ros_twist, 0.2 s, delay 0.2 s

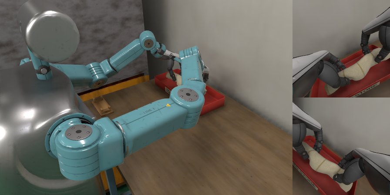R 667 68 976, -3 28 -96, 99 10 -1, 21, tips 15 25 125, 21 61 126, 4 62 127. L 664 182 975, 0 -29 -96, -100 -1 0, 23, tips 15 -22 125, 24 -59 126, 4 -61 126. Base. Camera 1 -689 1547, 41 74 -52, 84 -53 -9

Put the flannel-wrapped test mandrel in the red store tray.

right_twist: {linear: {x: 0.000, y: 0.000, z: 0.000}, angular: {x: 0.00, y: 0.00, z: 0.00}}
right_gripper: {position: 0.006}
right_thumb: {thumb_x: 0.000, thumb_y: 0.000, thumb_z: 0.000}
right_index: {index_x: 0.000, index_y: 0.000, index_z: 0.000}
right_middle: {middle_x: 0.000, middle_y: 0.000, middle_z: 0.000}
left_twist: {linear: {x: 0.000, y: 0.003, z: 0.000}, angular: {x: 0.00, y: 0.00, z: 0.00}}
left_gripper: {position: 0.008}
left_thumb: {thumb_x: 0.000, thumb_y: 0.000, thumb_z: 0.000}
left_index: {index_x: 0.000, index_y: 0.000, index_z: 0.000}
left_middle: {middle_x: 0.000, middle_y: 0.000, middle_z: 0.000}
cmd_vel: {linear: {x: 0.058, y: 0.027}, angular: {z: 0.04}}
